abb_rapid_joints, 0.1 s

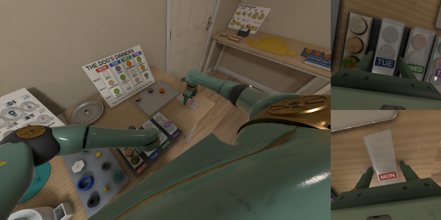R joints 39 48 -43 61 87 -90 13, 461 -476 26, 0 0 -100, 28 -96 0, 74. L joints 76 -10 -124 91 -154 88 -75, 339 -59 45, 37 8 -93, 21 -98 0, 69. Torso joints 458. Base. Camera 94 -40 637, 50 -32 -80, -54 -84 0
T_ROB_R: MoveAbsJ [38.6,48.0,-43.1,60.7,86.7,-90.1,12.6], vmax, fine, tool0;
T_ROB_R: g_MoveTo 74.3;
T_ROB_L: MoveAbsJ [76.5,-9.8,-124.1,91.2,-154.0,87.7,-75.0], vmax, fine, tool0;
T_ROB_L: g_MoveTo 69.3;
Set_torso [458.1];
Set_base [0.0,0.0,0.0];

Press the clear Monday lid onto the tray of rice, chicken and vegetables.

T_ROB_R: MoveAbsJ [38.5,47.5,-43.2,60.0,86.3,-89.4,12.0], vmax, fine, tool0;
Set_base [0.0,-0.1,0.0];
